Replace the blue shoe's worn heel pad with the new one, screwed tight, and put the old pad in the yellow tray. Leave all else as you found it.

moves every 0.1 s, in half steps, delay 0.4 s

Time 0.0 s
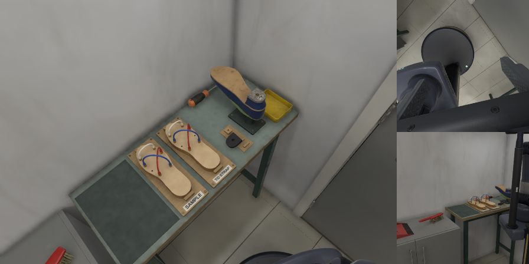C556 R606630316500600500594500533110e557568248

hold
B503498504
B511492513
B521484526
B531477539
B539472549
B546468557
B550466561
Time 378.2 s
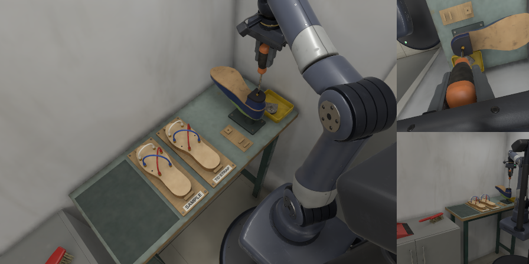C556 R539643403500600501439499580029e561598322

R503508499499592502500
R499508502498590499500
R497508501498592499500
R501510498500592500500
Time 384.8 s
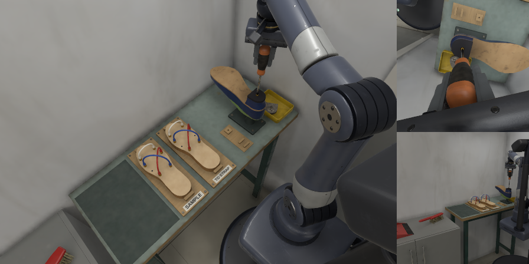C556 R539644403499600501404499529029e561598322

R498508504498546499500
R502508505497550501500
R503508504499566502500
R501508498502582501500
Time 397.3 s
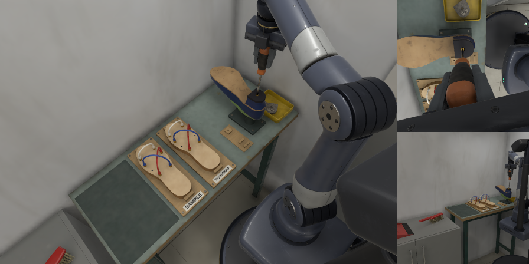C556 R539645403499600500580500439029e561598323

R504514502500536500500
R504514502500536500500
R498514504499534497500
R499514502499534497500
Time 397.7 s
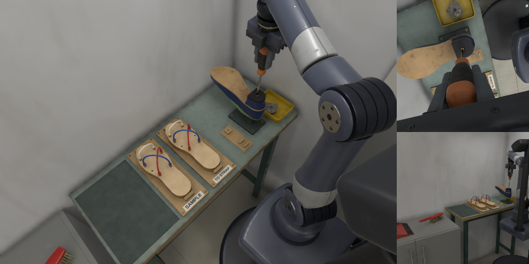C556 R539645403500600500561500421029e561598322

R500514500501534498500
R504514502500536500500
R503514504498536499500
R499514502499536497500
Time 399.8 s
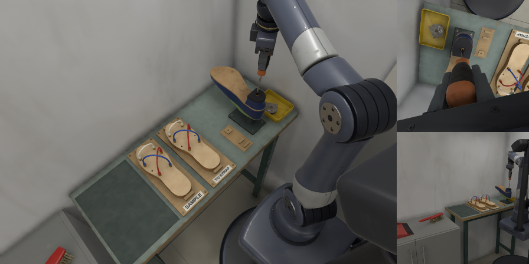C556 R539645403500600501469501405029e561598322

R501516503498520499500
R499516502499520497500
R500516500501516498500
R502516501500512500500
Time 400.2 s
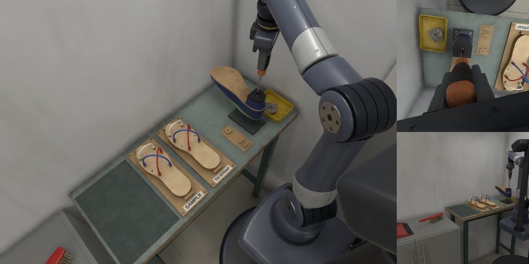C556 R539645403500600500456500410029e561598322

R500500500500500500500
R499500502
hold
hold
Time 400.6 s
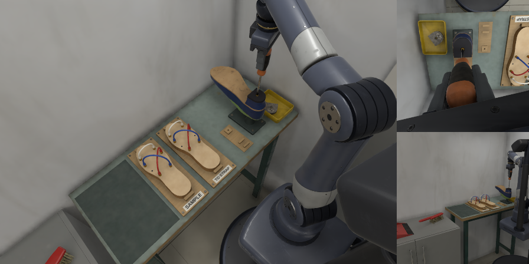C556 R539645403500600501447501415029e561598322

hold
hold
R500508500
R500516500
R500520500
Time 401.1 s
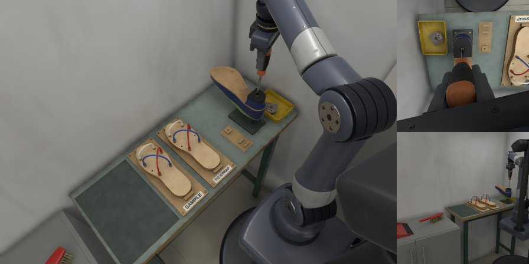C556 R538645403500600501447501415029e561598322

R501520503
R501518503
hold
R498518504498506499500
R498518504498512499500
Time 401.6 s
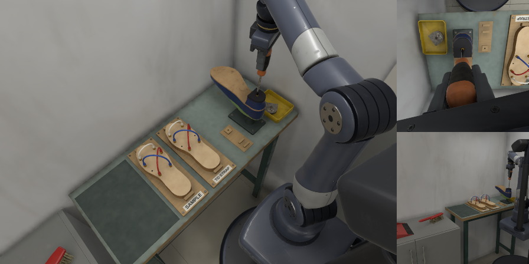C556 R538645402500600502447501415029e561598321

R500518500500516500500
R503518504499518502500
R504518502499514502500
R498518504498508499500
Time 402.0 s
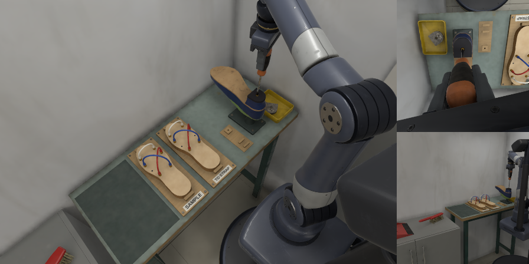C556 R538645403500600501445501416029e561598322

hold
hold
hold
R501516503
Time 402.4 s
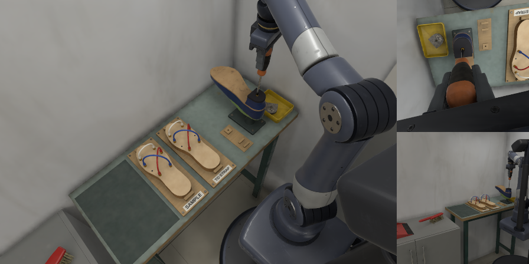C556 R539645402499600501439501421029e561598322

hold
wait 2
R500518500500508500500
R499518502500516500500
hold
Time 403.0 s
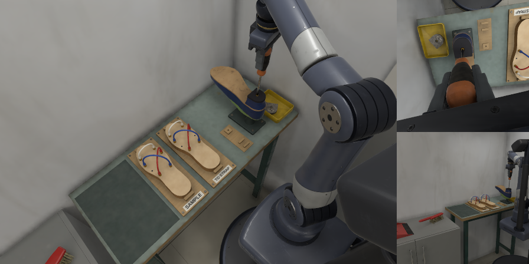C556 R538645403500600501438501421029e561598322

hold
hold
R500506500500496500500
R504510502499486502500
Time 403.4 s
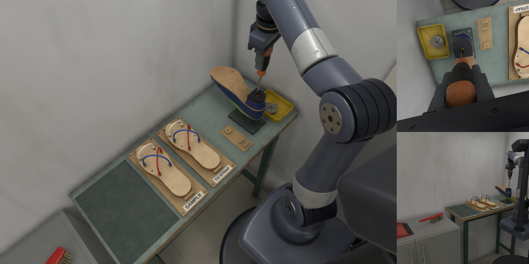C556 R538645403500600501435501424029e561598322

R502506501499486502500
R497500501498490499500
R497488501
R501476498500496500500
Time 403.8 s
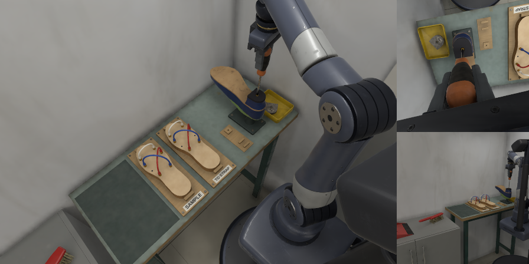C556 R538645403500600501438501421029e561598322

R501470498
R500470500
R500482500
hold
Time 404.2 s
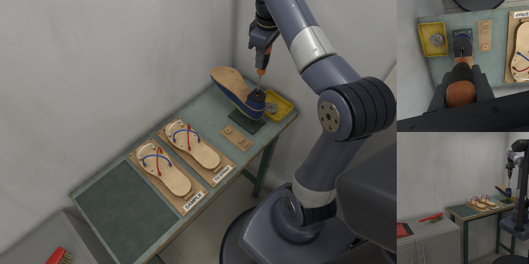C556 R538642403500600500442501418029e561598322

hold
hold
hold
R496500495500492500500
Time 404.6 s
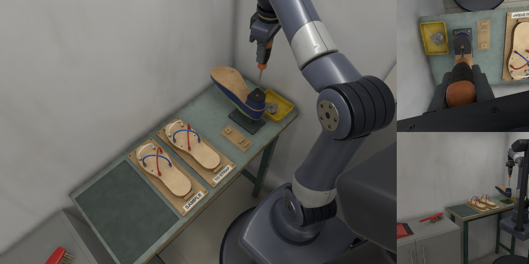C556 R538638403500600501442501418029e561598323

R492498489500484500500
R488496480500476500500
R484496474500468500500
R481496475500464500500
R482496477499464502500
R482498477499466502500
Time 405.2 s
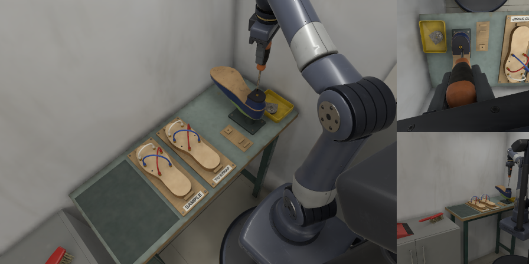C556 R536638400500600501452501412029e561598322

R479500476500466500500
R479500476500466500500
R480498474500466500500
R479498476498464499500
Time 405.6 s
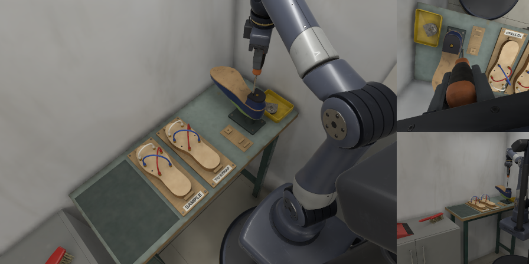C556 R532637395500600501477501403029e562598318

R479498476498464499500
R483498476499466502500
R481496475499466502500
R479496476500464500500
